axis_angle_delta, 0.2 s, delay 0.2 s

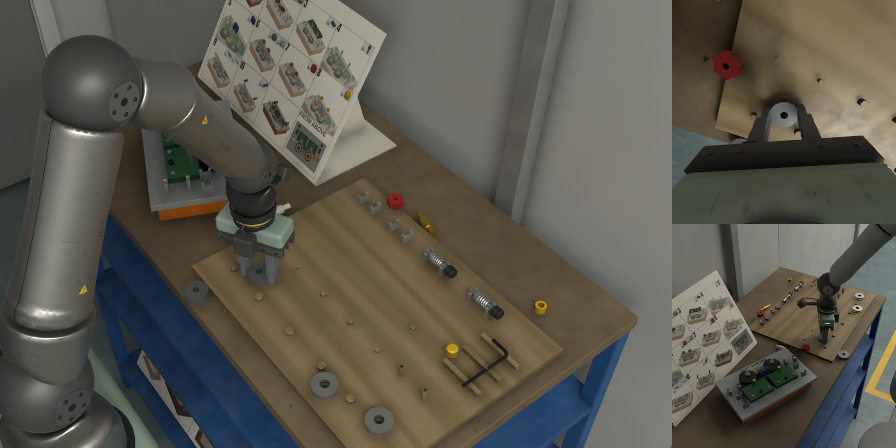R 416 116 26, 0 0 -100, 50 -87 0, 36. Base. Camera -39 -680 1040, 43 56 -71, 80 -60 0

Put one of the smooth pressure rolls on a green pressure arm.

position: 0.0 0.2 2.3; gripper: 2.8
base: 0.0 0.0 0.0
